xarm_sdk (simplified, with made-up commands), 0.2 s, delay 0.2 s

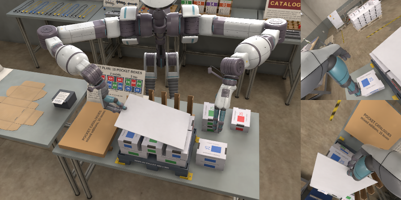R 617 -198 1025, 22 89 -41, -10 -40 -91, 0, tips 22 47 152, 33 63 154, 6 65 153. L 741 289 1085, 0 -1 -100, -97 25 0, 119, tips 22 14 152, 30 -130 153, 6 -130 155. Base. Camera 1657 38 2035, -74 -6 -67, -4 100 -5
right.set_servo_cartesian([617.0, -197.8, 1024.8, -114.1, -0.1, -13.8])
right.set_gripper_position(0)
right.move_thumb(22.3, 46.6, 152.2)
right.move_index(32.8, 62.8, 154.0)
right.move_middle(6.2, 65.5, 152.8)
left.set_servo_cartesian([740.9, 288.5, 1085.3, -179.7, -0.5, -104.6])
left.set_gripper_position(850)
left.move_thumb(21.6, 13.6, 151.7)
left.move_index(30.2, -129.8, 153.5)
left.move_middle(6.3, -130.3, 154.6)
base.move(0.0, 0.0, 0.0)

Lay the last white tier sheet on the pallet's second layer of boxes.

right.set_servo_cartesian([614.6, -205.1, 949.0, -120.2, -0.2, -14.0])
right.move_thumb(30.4, 79.4, 136.7)
right.move_index(28.7, 43.6, 144.5)
right.move_middle(6.7, 58.9, 150.1)
left.set_servo_cartesian([740.8, 288.9, 1085.7, -179.7, -0.5, -104.6])
left.move_thumb(21.6, 13.3, 151.8)
left.move_index(30.2, -129.9, 153.8)
left.move_middle(6.3, -130.5, 154.6)
